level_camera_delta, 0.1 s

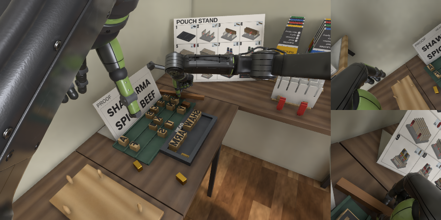R 33 495 710, 0 100 0, 34 0 94, 5, tips 15 33 124, 16 62 124, 7 43 73, -10 40 65, -21 39 58. L -104 162 229, 0 100 0, 85 0 -53, 96, tips 15 12 123, 21 -106 124, 4 -106 125, -13 -107 122, -28 -104 102. Base. Camera 514, -4 64 77, 100 7 0

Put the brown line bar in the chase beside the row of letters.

R500492500500500500495t501512497i501491497m500500497r500500497l500500498 L500500500500500500500 B500500500
